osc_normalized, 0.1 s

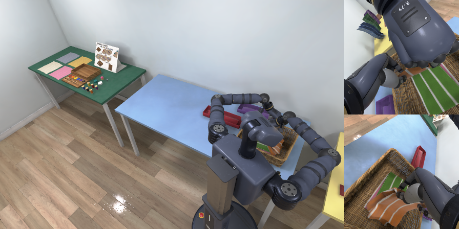R 471 147 172, 11 -7 -99, -36 93 -11, 0, tips 14 35 125, 17 50 125, 7 45 63, -10 43 56, -22 41 51. L 563 183 173, 0 0 -100, -37 93 0, 0, tips 16 -41 123, 16 -56 124, 7 -45 63, -10 -43 56, -22 -42 51. Base. Camera -512 -366 1336, 33 65 -69, 84 -54 -10

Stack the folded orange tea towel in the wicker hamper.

[0.001, 0.009, -0.020, 0.000, 0.000, 0.000, 1.00, 0.000, 0.000, 0.000, 0.000, 0.000, 0.000, 0.000, 0.000, 0.000, 0.000, 0.000, 0.000, 0.000, 0.000, 0.000, -0.001, 0.009, -0.021, 0.013, 0.004, 0.000, 1.00, 0.000, 0.000, 0.000, 0.000, 0.000, 0.000, 0.000, 0.000, 0.000, 0.000, 0.000, 0.000, 0.000, 0.000, 0.000, 0.000, 0.000, 0.000]
